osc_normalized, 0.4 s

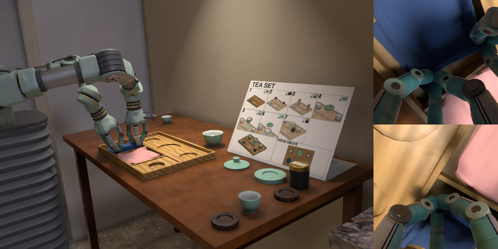R 549 -151 34, 3 0 -100, -100 0 -3, 1, tips 0 -4 148, 7 3 146, -11 8 147. L 455 -150 37, 38 0 -93, 93 0 38, 2, tips 0 6 148, 9 -7 149, -8 -5 149. Base. Camera -29 -1409 442, 53 81 -24, 82 -56 -7

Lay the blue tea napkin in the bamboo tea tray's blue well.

[-0.001, -0.033, 0.031, 0.000, 0.000, 0.000, 0.67, 0.000, -0.145, 0.027, 0.104, 0.058, 0.030, -0.094, 0.053, 0.030, -0.002, -0.031, 0.031, 0.000, 0.000, 0.000, 0.67, 0.000, 0.144, 0.025, 0.128, -0.072, 0.037, -0.130, -0.074, 0.034, 0.000, 0.000, 0.000]
